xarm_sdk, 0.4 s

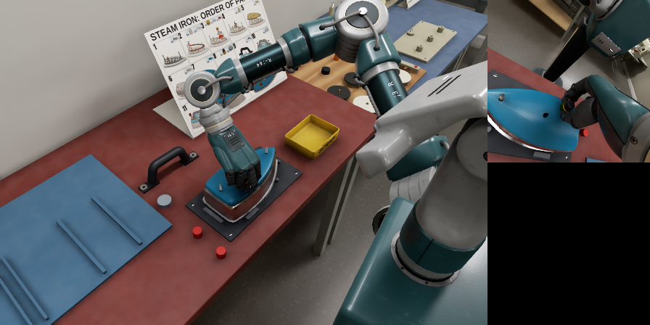R 406 -129 93, 0 0 -100, -96 26 0, 15, tips 15 31 124, 24 61 126, 7 60 126, -10 40 64, -21 39 57. Base. Camera 113 308 707, 38 -57 -72, -83 -56 0
arm.set_servo_cartesian([406.3, -128.9, 93.4, 179.8, 0.1, -105.2])
arm.set_gripper_position(129)
arm.move_thumb(15.0, 30.9, 124.5)
arm.move_index(24.3, 60.9, 125.7)
arm.move_middle(6.7, 60.1, 125.5)
arm.move_ring(-9.6, 40.1, 63.7)
arm.move_little(-20.7, 38.8, 57.2)
base.move(0.0, 0.0, 0.0)

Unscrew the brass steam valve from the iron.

arm.set_servo_cartesian([405.4, -128.7, 93.7, 179.8, 0.1, -105.2])
arm.set_gripper_position(2)
arm.move_thumb(16.7, 45.0, 120.7)
arm.move_index(23.2, 55.2, 123.9)
arm.move_middle(5.7, 54.1, 123.4)
arm.move_ring(-9.6, 40.0, 58.9)
arm.move_little(-20.5, 38.8, 53.4)
